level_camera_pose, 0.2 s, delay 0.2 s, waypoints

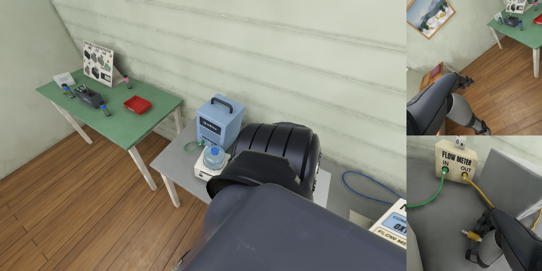R 225 844 382, -4 96 29, 98 -2 20, 12, tips 17 28 106, 17 66 107, 6 43 74, -10 40 66, -21 39 60. L -438 272 -60, 0 100 0, 85 0 -53, 96, tips 15 12 123, 21 -106 124, 4 -106 125, -13 -107 122, -28 -104 102. Base. Head -58 50. Camera 845, 0 77 64, 100 0 0
R556711346496596529598498520012t500500500i500500500m500500500r500500500l500500500 L391568235500600500585500447096t500500500i500500500m500500500r500500500l500500500 B500500500 E500500

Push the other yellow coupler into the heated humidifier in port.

R556712346496596528598498519011m500500499 B501500500 E501500
